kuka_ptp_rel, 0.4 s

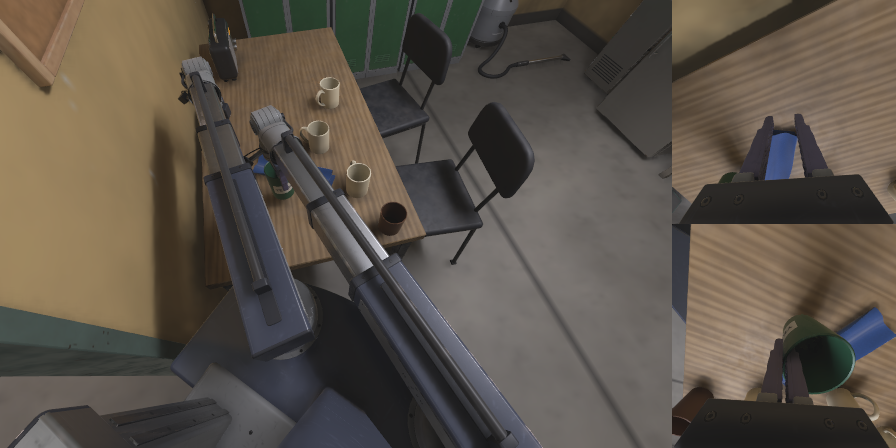R joints -62 137 146 0 -90 92, 374 431 114, 0 -1 -100, 50 87 -1, 3. L joints 55 124 134 0 -90 -117, 432 707 113, 0 0 -100, 89 47 0, 30. Torso joints 603. Camera 16 36 796, 41 24 -88, 51 -86 0

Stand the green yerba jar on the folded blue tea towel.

R: PTP_REL {A1 0.53, A2 38.1, A3 37.8, A4 0.16, A5 0.34, A6 -0.54}
R: GRIP(0.0)
